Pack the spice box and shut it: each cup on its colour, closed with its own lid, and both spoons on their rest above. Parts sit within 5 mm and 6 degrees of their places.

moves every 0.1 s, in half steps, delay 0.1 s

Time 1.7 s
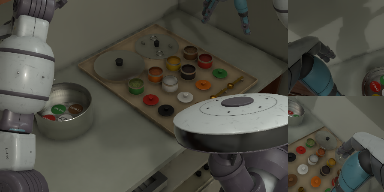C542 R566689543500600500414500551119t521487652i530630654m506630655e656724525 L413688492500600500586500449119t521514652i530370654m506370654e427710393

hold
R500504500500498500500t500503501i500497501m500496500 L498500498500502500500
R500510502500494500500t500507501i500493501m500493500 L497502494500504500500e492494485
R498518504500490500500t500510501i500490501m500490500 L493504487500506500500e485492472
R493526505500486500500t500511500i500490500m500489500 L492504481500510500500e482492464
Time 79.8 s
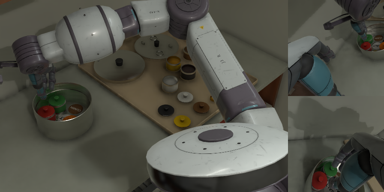C542 R422728508500600500503500600026t522535653i530581655m506581655e530660510 L395699450500600500525500403119t521514652i530370654m506370654e403714336

R579504499500468500500
R589510496498466500500e612520539
R589508494498466500500
R591508496498466500500
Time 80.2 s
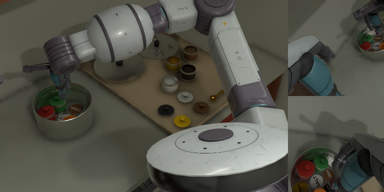C542 R438729507500600500480500598026t522535653i530581655m506581655e549661517 L395699450500600500525500403119t521514652i530370654m506370654e403714336

R591508498498466500500
R591508498498466500500e625544520
R591510498498466500500
R591510500500466498500
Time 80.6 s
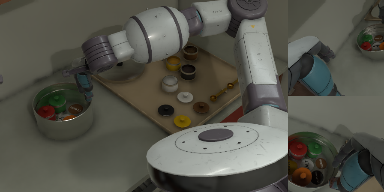C542 R456730507499600500457499590026t522535653i530581655m506581655e573667522 L395699450500600500525500403119t521514652i530370654m506370654e403714336

R591508500500466498500
R591508498498466500500
R591510498498466500500
R591510498498466500500
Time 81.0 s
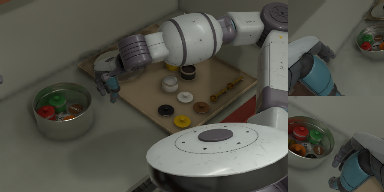C542 R474732507500600501437499578026t522535653i530581655m506581655e599679523 L395699450500600500525500403119t521514652i530370654m506370654e403714336

R591508498498466500500
R591508496498466500500
R589508496498466498500
R587506496498466498500
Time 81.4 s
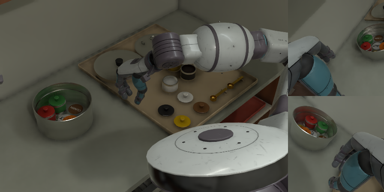C542 R493734506499600501420499560026t522535653i530581655m506581655e623696517 L395699450500600500525500403119t521514652i530370654m506370654e403714336

R589506496498466498500e591588446
R589506498498466500500
R589508500498468498500
R583504499498468498500
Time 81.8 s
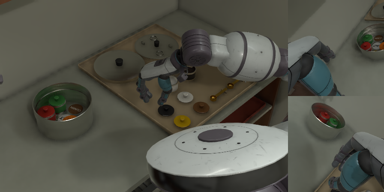C542 R510735505499600501408499539026t522535653i530582655m506581655e642715506 L395699450500600500525500403119t521514652i530370654m506370654e403714336

R577506499498470498500
R562506501498472500500
R550508502498474498500
R542514501498480498500
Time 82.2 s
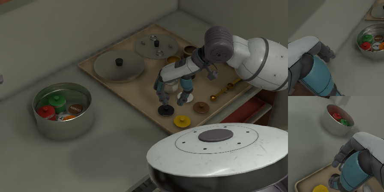C542 R525736505499600501402499519026t522535653i530582655m506581655e653730494 L395699450500600500525500403119t521514652i530370654m506370654e403714336

R536520500498484498500
R530534499
R524544501
R514552500
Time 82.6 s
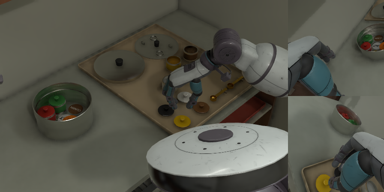C542 R531740505499600500400499510026t522535653i530582655m506581655e657736488 L395699450500600500525500403119t521514652i530370654m506370654e403714336

R506550501e517510476
R500542500
R500536500
R500530498
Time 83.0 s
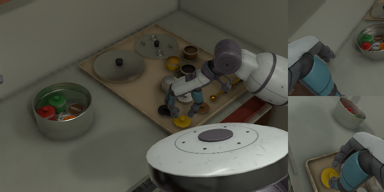C542 R533750505500600500401500510026t522535653i530582655m506581655e661739483 L395699450500600500525500403119t521514652i530370654m506370654e403714336

R500524500
R498516500
R500512502
hold
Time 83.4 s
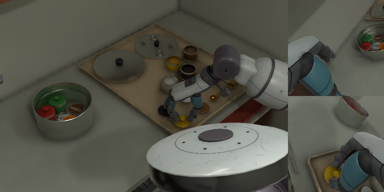C542 R533756505500600500401500510026t522535653i530582655m506581655e662741481 L395699450500600500525500403119t521514652i530370654m506370654e403714336

hold
hold
Rt500501500i500497500m500498500
R498500500t500505500i500494500m500495500
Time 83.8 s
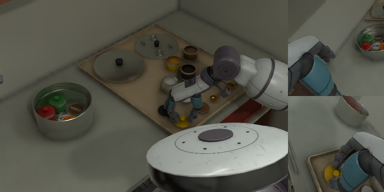C542 R533756505500600500401500510026t522535653i530581655m506581655e662741480 L395699450500600500525500403119t521514652i530370654m506370654e403714336

R498502500i500493500m500495500
Ri500493500m500495500
Rt500503501i500493500m500495500
Rt500503501i500493500m500495500
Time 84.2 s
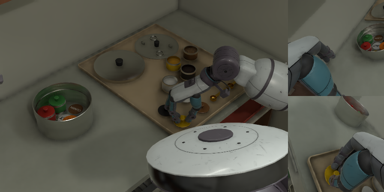C542 R533756505500600500401500510015t522540653i530574655m506575655e662741481 L395699450500600500525500403119t521514652i530370654m506370654e403714336

Rt500504500i500493499m500495500
Rt500506499i500494499m500495499
Rt500505499i500497499m500499499
Rt500509497i500495498m500499498
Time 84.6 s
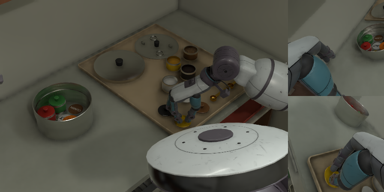C542 R533756505500600500401500510008t522541654i530568655m506571655e662741480 L395699450500600500525500403119t521514652i530370654m506370654e403714336

Rt501513496i500493497m500497498
Rt501513496i500493497
Rm500495498
hold
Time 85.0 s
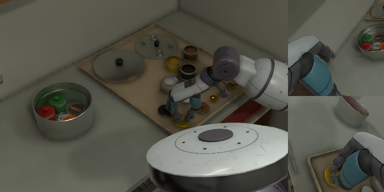C542 R533756505500600500401500510005t522544653i530566654m506572654e662741480 L395699450500600500525500403119t521514652i530370654m506370654e403714336

hold
Rm501494498
hold
hold
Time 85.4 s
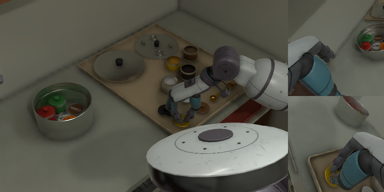C542 R533756505500600500401500510004t522544653i530565654m506572654e662741480 L395699450500600500525500403119t521514652i530370654m506370654e403714336

hold
hold
hold
hold
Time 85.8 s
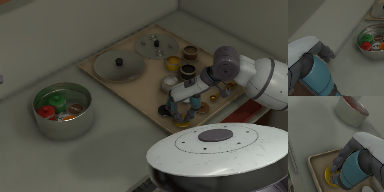C542 R533756505500600500401500510004t522544653i530565654m506572655e662741480 L395699450500600500525500403119t521514652i530370654m506370654e403714336

R500494500
R500486500
R500474500
R500466500
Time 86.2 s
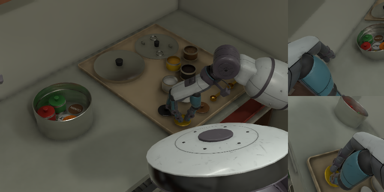C542 R533755505500600500401500510004t522544653i530565654m506572655e662741481 L395699450500600500525500403119t521514652i530370654m506370654e403714336

R500454500
R499446506
R497450530500502500500
R496464556500506500500
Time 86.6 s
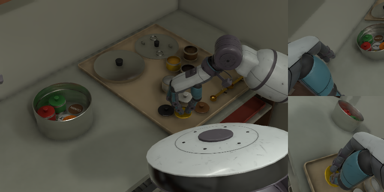C542 R533745506500600500401500510004t522544653i530565654m506572655e660739484 L395699450500600500525500403119t521514652i530370654m506370654e403714336

R495484580500508498500
R496496592500510498500e487472523
R495500598500510500500
R495500598500510500500
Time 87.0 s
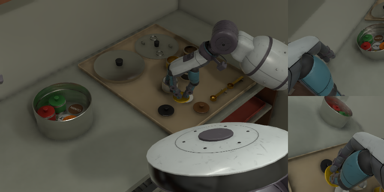C542 R532742522500600499401500516004t522544653i530565654m506572655e656734490 L395699450500600499525500403119t521514652i530370654m506370654e403714336

R495502598502510500500
R495502598502510500500
R495500600502510500500
R495500600502510500500
